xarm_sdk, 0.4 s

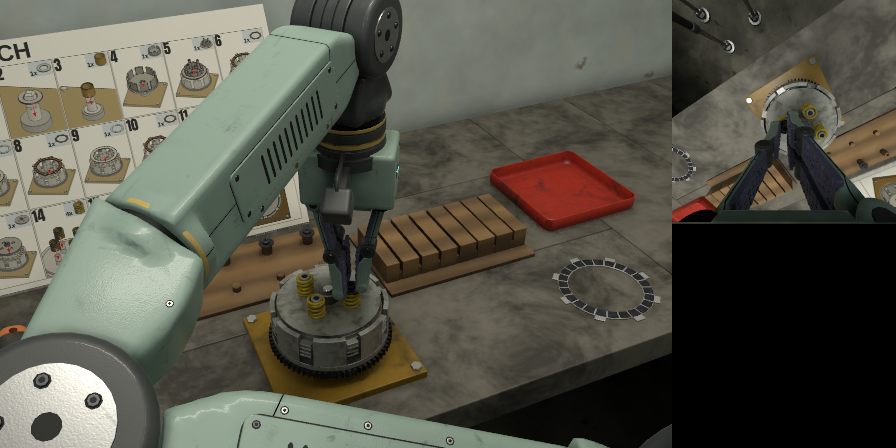R 614 13 116, 0 0 -100, 64 76 0, 7. Base. Camera 167 286 538, 71 -41 -57, -51 -86 -3
arm.set_servo_cartesian([614.1, 13.3, 115.5, -179.8, 0.1, 139.9])
arm.set_gripper_position(50)
base.move(0.0, 0.0, 0.0)

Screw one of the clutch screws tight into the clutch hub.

arm.set_servo_cartesian([614.2, 13.3, 116.5, -179.8, 0.1, 139.9])
arm.set_gripper_position(115)
base.move(-0.1, 0.0, 0.0)
